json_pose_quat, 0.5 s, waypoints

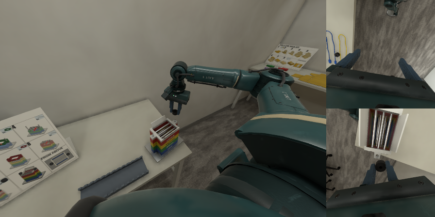R 424 -322 207, 0 1 -100, 85 52 0, 28. L 131 459 227, 0 0 -100, -100 0 0, 110. Base. Head -32 40. Camera 101 -46 576, 65 -41 -64, -53 -85 0
{"right": {"position": [0.424, -0.322, 0.207], "rotation": [0.003, -0.490, -0.872, -0.003], "gripper": 0.028}, "left": {"position": [0.131, 0.459, 0.227], "rotation": [0.001, -0.706, 0.709, -0.001], "gripper": 0.110}, "base": [0.000, 0.000, 0.000], "head": [-0.563, 0.698]}

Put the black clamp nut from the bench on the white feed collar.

{"right": {"position": [0.420, -0.332, 0.187], "rotation": [0.004, -0.441, -0.898, 0.001], "gripper": 0.024}, "left": {"position": [0.131, 0.459, 0.226]}}
